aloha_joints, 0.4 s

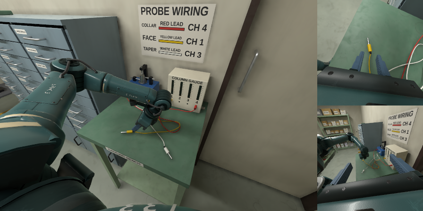R joints 40 31 3 108 -69 85 -40, 438 -159 1172, 12 98 -12, 98 -10 14, 110. L joints 94 49 -113 109 -103 106 166, 391 332 883, -15 57 -81, 96 26 0, 35. Torso joints 370. Base. Head 30 38. Camera 104 44 1310, 68 40 -62, 51 -86 0
[1.639, 0.851, -1.966, 1.909, -1.794, 1.845, 2.904, 0.32, 0.706, 0.542, 0.047, 1.884, -1.209, 1.491, -0.693, 1.00, 0.370, 0.000, 0.000, 0.000, 0.531, 0.664]

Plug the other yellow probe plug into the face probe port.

[1.630, 0.868, -1.974, 1.910, -1.813, 1.831, 2.898, 0.32, 0.707, 0.542, 0.047, 1.885, -1.209, 1.491, -0.693, 1.00, 0.370, 0.000, 0.000, 0.000, 0.530, 0.664]
